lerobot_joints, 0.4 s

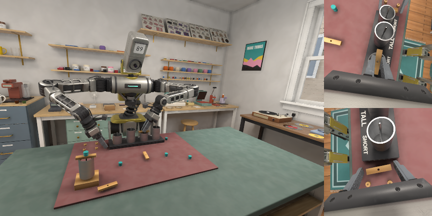R joints 84 70 -108 113 -73 53 -65, 357 -212 868, -6 49 -87, 99 13 0, 83. L joints 89 40 -101 117 -89 50 -14, 371 19 931, 1 -51 -86, -100 -2 0, 15. Torso joints 420. Base. Camera 1206 -222 1269, -90 38 -22, 38 92 6
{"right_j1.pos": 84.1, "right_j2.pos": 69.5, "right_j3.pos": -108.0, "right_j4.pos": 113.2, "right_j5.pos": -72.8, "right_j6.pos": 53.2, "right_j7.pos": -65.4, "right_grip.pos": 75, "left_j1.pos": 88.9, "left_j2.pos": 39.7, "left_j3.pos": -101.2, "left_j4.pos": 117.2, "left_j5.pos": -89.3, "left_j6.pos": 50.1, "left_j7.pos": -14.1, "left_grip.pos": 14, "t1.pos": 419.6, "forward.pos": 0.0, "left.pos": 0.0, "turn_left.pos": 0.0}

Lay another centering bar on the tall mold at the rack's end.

{"right_j1.pos": 84.1, "right_j2.pos": 69.5, "right_j3.pos": -108.0, "right_j4.pos": 113.2, "right_j5.pos": -72.8, "right_j6.pos": 53.2, "right_j7.pos": -65.4, "right_grip.pos": 55, "left_j1.pos": 88.9, "left_j2.pos": 39.7, "left_j3.pos": -101.2, "left_j4.pos": 117.2, "left_j5.pos": -89.3, "left_j6.pos": 50.1, "left_j7.pos": -14.1, "left_grip.pos": 27, "t1.pos": 419.6, "forward.pos": 0.0, "left.pos": 0.0, "turn_left.pos": 0.0}
